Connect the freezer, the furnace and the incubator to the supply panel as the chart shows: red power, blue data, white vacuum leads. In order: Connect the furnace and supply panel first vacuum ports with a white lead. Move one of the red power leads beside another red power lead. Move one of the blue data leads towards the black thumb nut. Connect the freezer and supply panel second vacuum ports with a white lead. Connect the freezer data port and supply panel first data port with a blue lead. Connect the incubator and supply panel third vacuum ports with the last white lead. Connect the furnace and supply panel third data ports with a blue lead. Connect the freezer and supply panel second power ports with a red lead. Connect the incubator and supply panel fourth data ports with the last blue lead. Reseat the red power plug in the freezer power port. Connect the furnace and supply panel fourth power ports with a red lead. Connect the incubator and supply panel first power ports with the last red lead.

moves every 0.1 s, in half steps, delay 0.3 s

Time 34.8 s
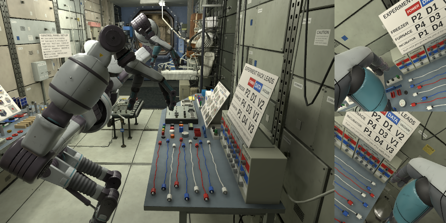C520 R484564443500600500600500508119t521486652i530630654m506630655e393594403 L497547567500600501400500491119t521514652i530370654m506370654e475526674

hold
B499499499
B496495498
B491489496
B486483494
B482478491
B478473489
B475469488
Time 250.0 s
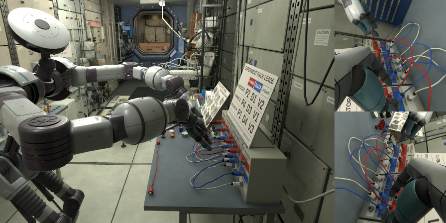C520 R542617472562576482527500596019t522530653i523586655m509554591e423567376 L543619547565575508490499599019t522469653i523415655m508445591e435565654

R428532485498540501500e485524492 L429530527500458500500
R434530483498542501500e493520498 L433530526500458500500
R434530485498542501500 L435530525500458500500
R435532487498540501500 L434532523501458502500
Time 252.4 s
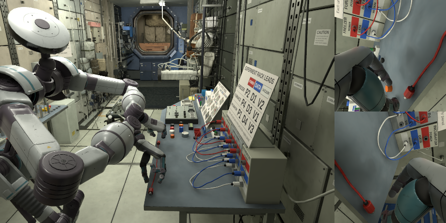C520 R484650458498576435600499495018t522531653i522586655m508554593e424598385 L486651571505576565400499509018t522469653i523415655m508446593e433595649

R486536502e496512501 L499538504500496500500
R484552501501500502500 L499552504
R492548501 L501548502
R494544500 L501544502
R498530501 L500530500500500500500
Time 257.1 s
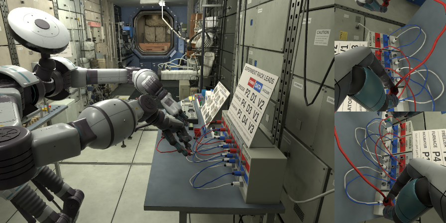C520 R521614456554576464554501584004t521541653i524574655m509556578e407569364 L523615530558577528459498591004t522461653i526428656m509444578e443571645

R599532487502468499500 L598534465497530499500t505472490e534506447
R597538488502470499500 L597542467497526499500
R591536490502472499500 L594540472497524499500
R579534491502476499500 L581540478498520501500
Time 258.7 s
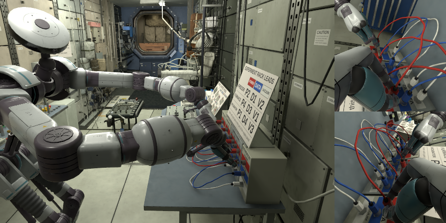C520 R565626452565576497504500600004t522540653i524575655m509556578e429578383 L567627512564577497506499600005t524461653i524427656m509444578e457576619

hold
hold
hold
hold
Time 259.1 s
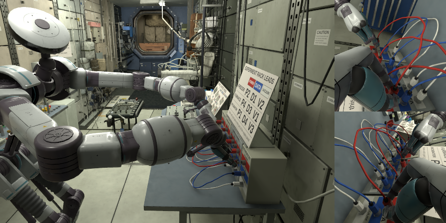C520 R565626452565576497504500600004t522540653i524575655m509556579e429578383 L567627512564577497506499600005t525461653i524427656m509444579e457576619

Lt500485496
hold
hold
hold
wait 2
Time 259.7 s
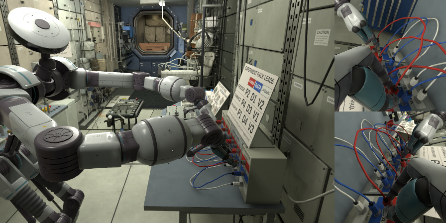C520 R565626452565576497505500600005t522540653i524575655m509556579e429578383 L567627512564577497506499600005t524461653i524427656m509444579e457576619

R506498500500502500500 L506498500499500498500e503492497
R511498501500506500500 L512498498
R513498502 L516496497501500497500
R511500501e508490506 L512502498
R512500498e509494508 L512500498
R510500499 L511502501
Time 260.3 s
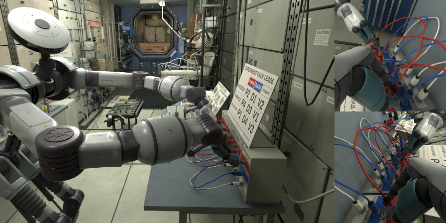C520 R566625452565576496506500600005t522540653i524575655m509556579e429577384 L568626512565576497506500600005t524461653i524427656m509444579e458575618

R510502499 L511500501
R511504496t501514496i501486496 L512504505t500484495i502516495
Rt502516495i502484495 Lt500481494i503519494
Rt502519494i503481494 Lt500479493i503521492
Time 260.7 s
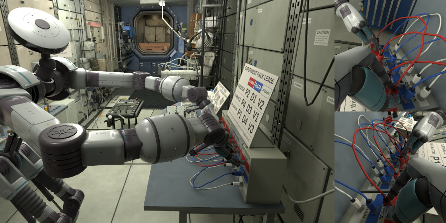C520 R568625452564576495507500600004t522541653i524575655m509556579e431577385 L570626512565576497506499600005t524461653i524427656m509444579e459576616

Rt502521493i504479492 Lt500477492i504524491
Rt502523492i504476491 Lt500475491i504527490
Rt501524491i503475490 Lt501472490i505529489
hold
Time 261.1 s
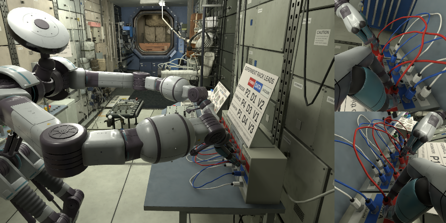C520 R568625452564576496507500600004t523541653i524575655m509556579e431577386 L571626512565576497506499600005t524460653i524427657m509444579e459576616

hold
Li503530488
R507504496t502528490i505473489 Lt502470488i502533485
R514506491t503530488i506470487 L516506503500496500500t503467487i504535484
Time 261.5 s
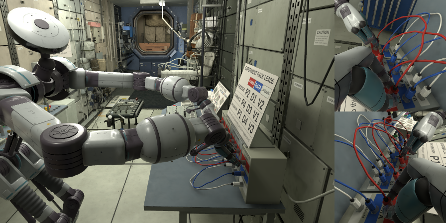C520 R568625452564576496507500600003t523541652i524574655m509556579e431577386 L571626512565576497506499600004t524460653i527427657m509444579e459576616

R522508489499498498500 L523506507499492498500
R525510488i506469487 L528508508499492498500i507536484
R529512486t502530488 L530510509
R527512487t502528489i506467486 L531512511t502469488i507538483
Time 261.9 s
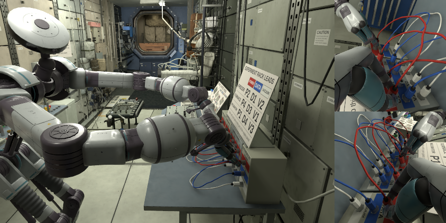C520 R569625452564576496507500600003t523542652i524575655m509556579e432577387 L571627512565576497505499600004t523459653i524427656m509444579e459576615

L526512509
R512506492 L514506506
R505504496498502501500 L507502502
R499502498 L501500502
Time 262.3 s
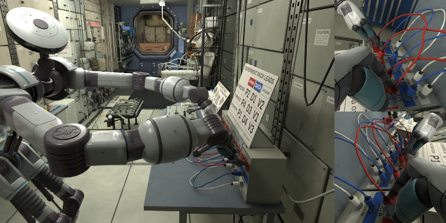C520 R570625452565576497505500600003t523542652i524575655m509556579e433579388 L573627512565576499503499600003t523459653i524427656m509444579e459576614

R496502499 L499500503
R496500499 L499500503
hold
hold
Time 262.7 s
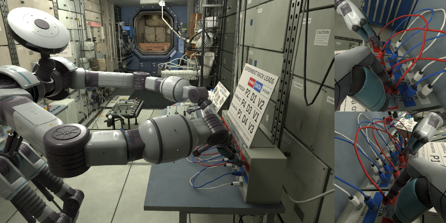C520 R570625452565576496505500600003t523542652i525575655m509556579e433578387 L573627512565576499502499600004t523460653i525427656m509444579e459576615

R499500498t501515495i502483494 Lt502483495i503520493
R501500497t501500500i500499500 Lt501500500i500501500
Rt500499500i500501500 L501498502t500501500i500499500
hold
Rt500499500i500500499 Lt500501499i500500499
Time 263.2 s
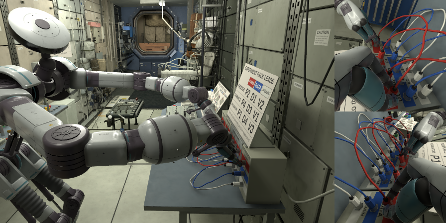C520 R570625452565576496506500600003t522542652i525575655m509556579e432578387 L572627512566576499502499600004t522460653i525427656m509444579e459576616

R498498501 L498498501t500501500
R486484502t500495500i500504500m500500501 L485484500t500505500i499497499m500500501
R472466503t500492500i499508499m500499506e481474474 L471466501t500507500i499491498m500501506e493472523
R454442502t499492500i498509499m500500507e471462463 L454442506t500509500i498488497m500502509e487460538
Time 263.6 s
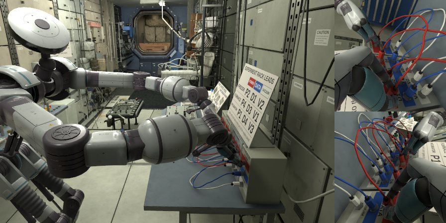C520 R570625452565576496506500600006t522540653i524578656m509556579e432578387 L572626512566576499502499600007t522462653i524424657m509444579e459576615

R442428504i498505500m500500507e466458458 L443428512i499492499m500501505e482456548
R438424503500502500500i499501500m500500507e461460458 L438426522499498503500t499503500i499497500m500500507e479458553
R439430505501504502500m500498505e459462458 L439430532499496503500t499500500i500501501m500500506
R434444504501508502500t500500501m500499505e455464458 L436442542501494502500t500498500
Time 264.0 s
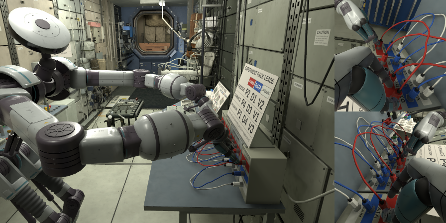C520 R565619452565576495506501600016t522533653i524584654m509555584e429574383 L568621512566575500502499600017t522468653i523417655m509445584e458571620

R426458505501510502500i500499500e451468457 L427458548501490502500t500498500
R420476505501512502500e446474456 L420476553501488504500i500501500
R416490506501514502500m500500501e447480460 L418492553499486504500m500500501
R420504507501516502500e451488465 L423504550499484504500
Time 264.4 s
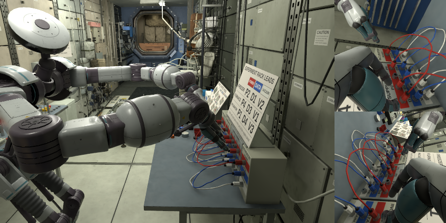C520 R553605453565576493509501600018t521531653i523586654m509554591e421566374 L555607518566575501499499600020t521471653i523414655m509446592e452563632

R430512505500516500500e454494468 L432512543501484502500
R447520504500516500500e468500479 L447520532501486502500
R463520503500512500500 L465522522501488502500
R482510502501508502500 L485512511501492502500
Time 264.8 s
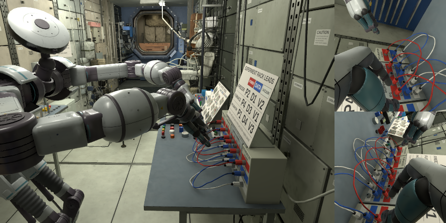C520 R536602453564576487519501598018t521531654i523585655m509554592e410561366 L539604529564576507489499599019t521469653i523415655m509446593e442560646

hold
R500502500 L500502500
hold
hold
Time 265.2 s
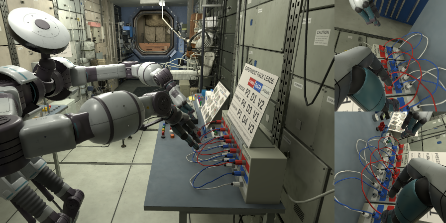C520 R528606454562576481528501596018t521531654i523585655m509554592e405562363 L531607535563577513481499598019t521469653i523415655m509446593e438562651

hold
hold
hold
hold
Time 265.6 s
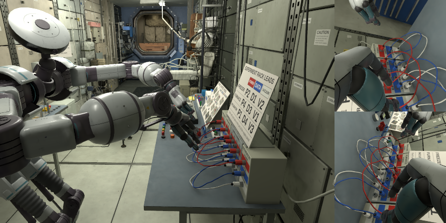C520 R528606454562576481528501596018t521531654i523585655m509554592e405562363 L531607535563577513481499598019t521469653i523415655m509446593e438562651

hold
hold
hold
hold
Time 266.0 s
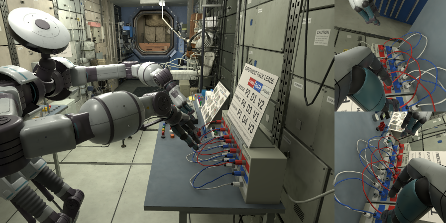C520 R528606454562576481528501596018t521531654i523585655m509554592e405562363 L531607535563577513481499598019t521469653i523415655m509446593e438562651

hold
hold
hold
hold
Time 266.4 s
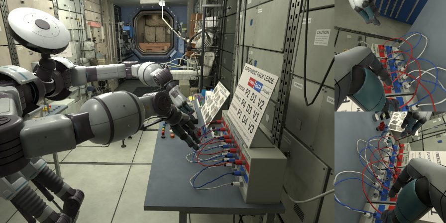C520 R528606454562576481528501596018t521531654i523585655m509554592e405562363 L531607535563577513481499598019t521469653i523415655m509446593e438562651

done
